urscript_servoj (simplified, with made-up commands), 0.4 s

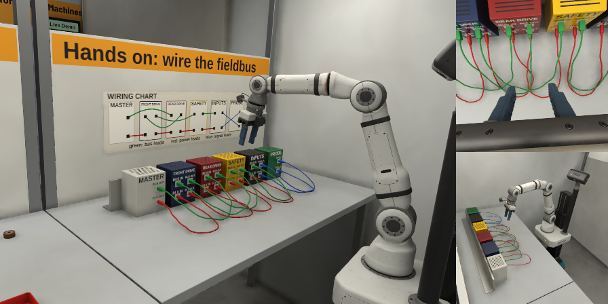R joints -7 14 80 -3 74 13, 610 59 265, 22 -2 -98, -9 -100 0, 50. Torso joints 382. Base. Camera -142 1169 510, 59 -78 -21, -79 -61 6
servoj([-0.1277, 0.2451, 1.3964, -0.0535, 1.2832, 0.2220])
rq_move(140)
set_torso([0.382])
set_base([0.000, 0.000, 0.0000])

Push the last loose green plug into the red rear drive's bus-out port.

servoj([-0.1282, 0.2418, 1.3859, -0.0518, 1.3070, 0.2213])
